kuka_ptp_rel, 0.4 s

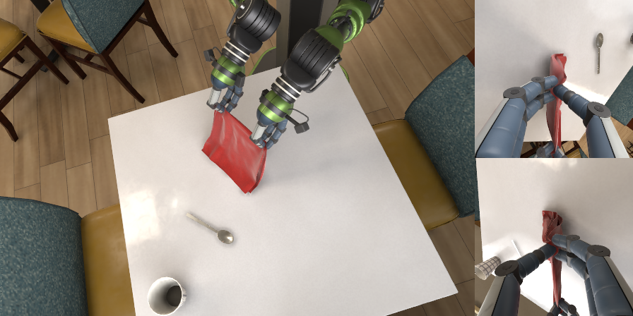R joints -41 12 104 -48 -78 -130, 551 29 160, 33 -9 -94, -90 26 -34, 0, tips 0 -5 142, 12 6 145, -12 6 145. L joints -1 2 116 18 -60 159, 590 167 160, 34 -10 -94, 87 -34 35, 0, tips 0 7 145, 12 -3 147, -12 -3 147. Torso joints 607. Camera 886 342 879, -29 -27 -92, -48 87 -10

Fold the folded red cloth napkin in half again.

R: PTP_REL {A1 -9.15, A2 -6.61, A3 -1.99, A4 -11.42, A5 0.97, A6 13.34}
L: PTP_REL {A1 3.89, A2 -13.02, A3 2.28, A4 9.66, A5 14.18, A6 -10.49}
